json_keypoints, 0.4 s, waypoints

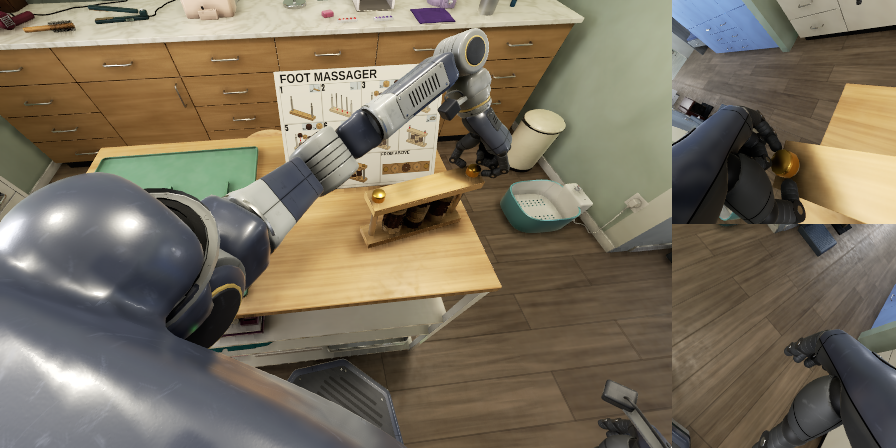R 277 -330 888, -17 12 -98, 80 -56 -21, 96, tips 15 -12 123, 21 106 124, 4 106 125, -13 107 122, -28 104 102. L 619 26 1018, -1 1 -100, -3 100 1, 20, tips 17 -22 106, 17 -71 108, 7 -44 73, -10 -41 65, -22 -40 57. Base. Head 33 56. Camera 93 39 1446, 47 31 -83, 55 -83 0
{"right": {"points": [297.1, -344.1, 1005.4, 230.3, -296.8, 900.2, 323.0, -362.2, 875.9], "thumb": [14.9, -12.0, 123.1], "index": [21.1, 105.6, 124.2], "middle": [4.0, 106.3, 125.3], "ring": [-12.5, 106.7, 121.6], "little": [-28.1, 104.4, 102.2]}, "left": {"points": [619.9, 24.7, 1138.4, 618.6, 45.9, 1018.6, 619.9, 5.6, 1018.2], "thumb": [17.1, -22.1, 105.9], "index": [16.7, -71.0, 107.5], "middle": [6.6, -43.9, 73.2], "ring": [-10.3, -40.5, 64.9], "little": [-22.2, -39.8, 57.3]}, "base": [0.0, 0.0, 0.000], "head": [0.584, 0.970]}

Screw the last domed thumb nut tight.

{"right": {"points": [296.9, -343.7, 1005.6, 230.1, -296.4, 900.4, 322.8, -361.8, 876.1]}, "left": {"points": [618.4, 27.2, 1138.2, 603.7, 41.9, 1018.3, 632.0, 13.3, 1018.1], "thumb": [17.1, -22.6, 106.4], "index": [16.6, -70.8, 107.6], "middle": [6.6, -44.0, 73.4], "ring": [-10.4, -40.8, 64.9], "little": [-21.8, -39.8, 58.2]}, "base": [0.1, 0.0, 0.000], "head": [0.583, 0.969]}
